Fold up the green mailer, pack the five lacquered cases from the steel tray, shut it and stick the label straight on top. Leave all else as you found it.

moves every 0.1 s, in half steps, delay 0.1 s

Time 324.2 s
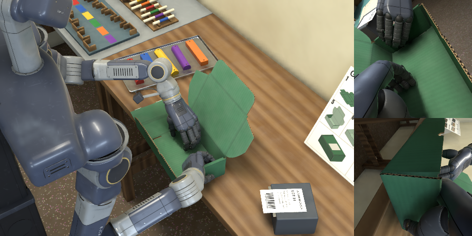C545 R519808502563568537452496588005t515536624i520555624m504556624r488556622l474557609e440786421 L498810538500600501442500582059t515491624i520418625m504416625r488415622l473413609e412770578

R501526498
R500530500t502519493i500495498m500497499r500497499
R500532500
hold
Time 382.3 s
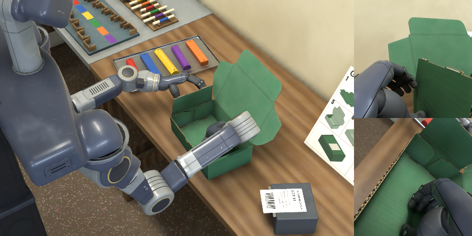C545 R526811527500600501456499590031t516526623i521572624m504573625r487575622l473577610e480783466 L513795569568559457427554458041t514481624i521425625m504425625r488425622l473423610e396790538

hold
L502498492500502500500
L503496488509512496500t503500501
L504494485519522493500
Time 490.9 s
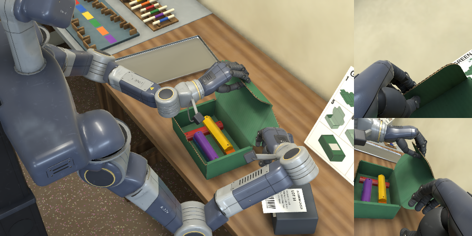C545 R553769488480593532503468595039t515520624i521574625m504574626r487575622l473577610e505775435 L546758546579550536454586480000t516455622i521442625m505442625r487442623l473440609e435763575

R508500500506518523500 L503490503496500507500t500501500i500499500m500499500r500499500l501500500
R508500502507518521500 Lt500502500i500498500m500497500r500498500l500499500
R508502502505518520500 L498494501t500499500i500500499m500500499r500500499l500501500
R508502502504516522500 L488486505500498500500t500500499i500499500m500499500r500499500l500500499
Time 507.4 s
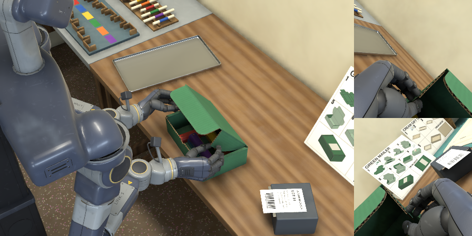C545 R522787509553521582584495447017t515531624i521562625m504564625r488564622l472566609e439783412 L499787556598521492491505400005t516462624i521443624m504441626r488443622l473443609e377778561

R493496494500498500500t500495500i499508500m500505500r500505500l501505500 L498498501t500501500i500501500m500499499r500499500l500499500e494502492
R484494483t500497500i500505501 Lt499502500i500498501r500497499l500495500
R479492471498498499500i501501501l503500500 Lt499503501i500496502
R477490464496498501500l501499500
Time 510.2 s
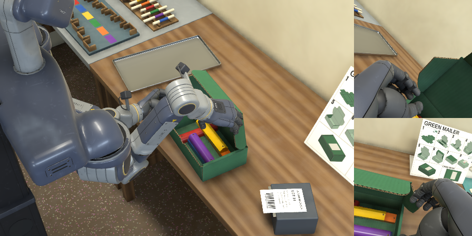C545 R524759507492595531597501524058t515510624i521583625m504583625r488583622l472586609e463775486 L499787556598521493491505400009t515465625i521441625m504440625r488440621l473438609e376778561

R477500554476482506500e472460542
R472502561476482506500e462458539
R468504564476482504500e456458538 Ll500502500
R468506562478484504500e453458533
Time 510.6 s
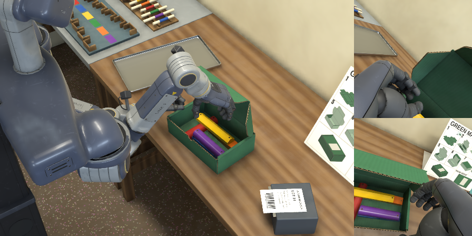C545 R519759519484598508592512536058t515510624i521583625m504583625r488583622l472586609e458766495 L499787556598521493491505400009t515465625i521441625m504440625r488440621l473437609e376778561

R472508556480486505500e457458527
R479506546485490502500e461460520
R483506532489492501500e468468516
R488504520e481480509
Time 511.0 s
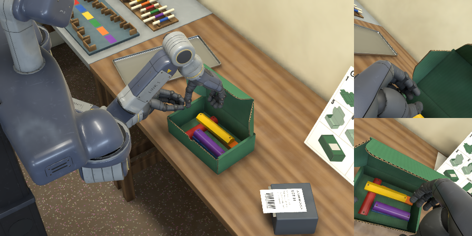C545 R513761531481598492588521543058t515510624i521583625m504583625r488583622l472586609e449757501 L499787556598521493491505400010t515465625i521441625m504440625r488440621l472438609e376778561

R496500505498498499500
R499498498
hold
hold
hold
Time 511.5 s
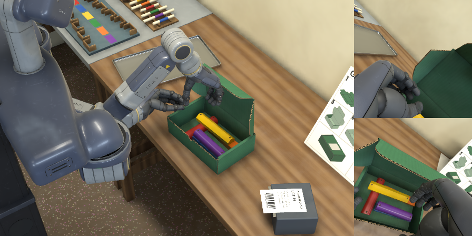C545 R512761532481598490587522544058t515510624i521583625m504583625r488583622l472586609e446754503 L499787556598521493491505400010t515465625i521441625m504440625r488440621l472438609e376778561

hold
L501498496
hold
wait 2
R506500485503498503500t500502500i500499500r500499500l500498500e495490505 L494492500502504501500t500502500i500497500m500498500r500498500l500498500
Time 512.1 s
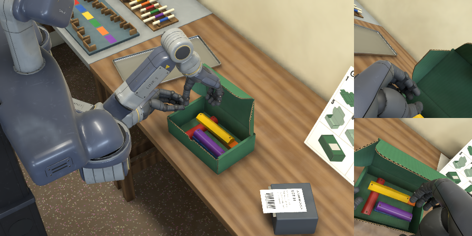C545 R512761532481598490587521544058t515510624i521583625m504583625r488583622l472586609e446754503 L499787556598521493491505400010t515465625i521441625m504440625r488440621l472438609e376779560

R514502471507498504500t501509500i499496500m500498500r500496500l500495500e491480510 L486484504502510501500t500504500i500495500m500496500r500496500l500496500
R522502458510496507500t500504500i500496500m500497500r500497500l500497500e492470514 L482476512502516501500t500505500i500495500m500496500r500496500l500495500
R529504448514494508500t500507500i500496500r500495500l500495500e505468518 L479470517504520501500r500497500e459456534
R536504439516494509500t501519497i500489499m500493499e518460524 L479470521503524503500t500506499i500495500m500495500r500495500l500495500e450454523
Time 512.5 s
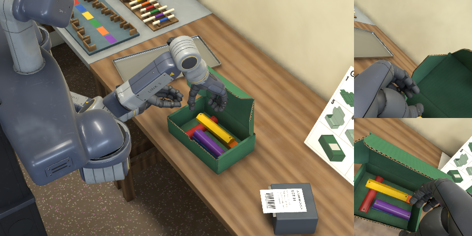C545 R516762526477597496585522547050t515515624i521580625m504581625r488580622l472582609e445751504 L496783558596521484483506402018t515469625i521437625m504437625r488436621l472434609e372774565

R539506436518492511500t500504500i500495500m500495500r500495500l500495500e534458526 L480474528503526503500t500504500i500497500m500496500r500497500l500497500e449456513
R538506438518492511500m500495500e548448528 L483476531503528503500t500507500i500493500m500493500r500493500l500494500e451458505
R540506439520492512500e558436529 L484480535503528503500t500504500i500496500m500496500r500496500l500496500e458464501
R545504442523490515500e580422527 L485482537503528503500t500507500i500493500m500494500r500493500l500493500e470470502
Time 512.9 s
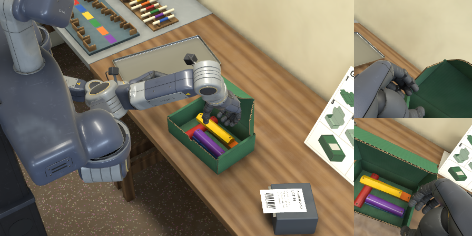C545 R523763515470595506581522554037t515523624i521574625m504576625r488576622l472577609e451741510 L493779563592524468466508406027t515474624i521432625m504432625r488432621l472430609e362764569

R553506446525490515500e603418517 L490484537503528503500e482478505
R559506452525490515500t500499500e618418502 L496484536503528503500t500503500e495482511
R564504458525488515500e625424483 L499486533503528503500e505484520
R564504466525488515500e621430470 L503486528503526503500e512482530
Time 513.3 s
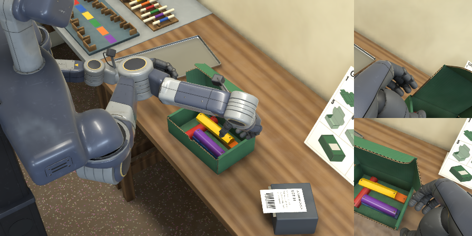C545 R533764504459589520574520564039t515520624i521574625m504574625r488575622l472577609e473724513 L490776571583527450447509416039t515480624i521426625m504426625r488425622l473423609e357759570

R557506476527490516500e609440458 L509486521504526501500e522478541
R547506495527490516500e592454455 L514486516504528501500
R541508509525488515500e578468453 L519486514503528503500e538470550
R536508520525488515500e567480453 L523488515503526503500e544466556
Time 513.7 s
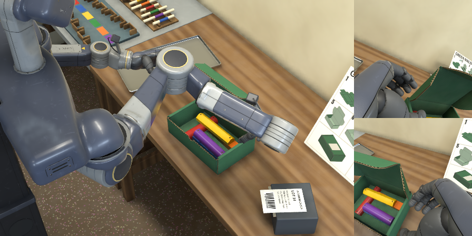C545 R546765501444576534565514575040t515519624i521574625m504574625r488575622l472577609e497710504 L492772576568530433428510431040t515480624i521425625m504426625r488425622l473423609e361754578

R536508527527490516500e561500455 L527488516503526503500e551466556
R537508531527490516500e556514456 L531486517503526503500e558464552
R534510533526490518500 L532488517503526503500e566464548
R532508534526490518500 L535490516503528503500e572470541
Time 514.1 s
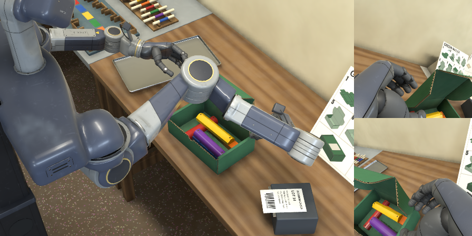C545 R553767507434563541557507582040t515519624i521574625m504574625r488575622l472577609e510709494 L497771579554533423417509445040t515480624i521425625m504426625r488425622l473423609e372746590

R525508536525492515500 L535492514503526503500e574480531
R513508541523492513500 L538492506504524501500e574486525
R500506544521494512500 L538494498502520501500
R493504540516496511500 L533496493501516502500
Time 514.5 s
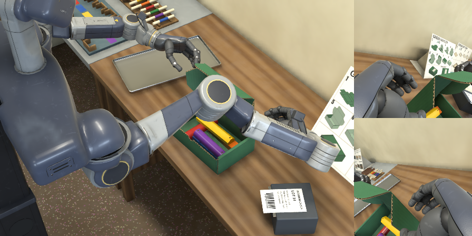C545 R559768517423544546550496587040t515519624i521574625m504574625r488575622l472577609e519716484 L506769582535536414407509465040t515480624i521425625m504426625r488425622l473423609e388741597

R493502531510496507500 L525496493502512501500
R495502517505498504500 L514496496
hold
hold
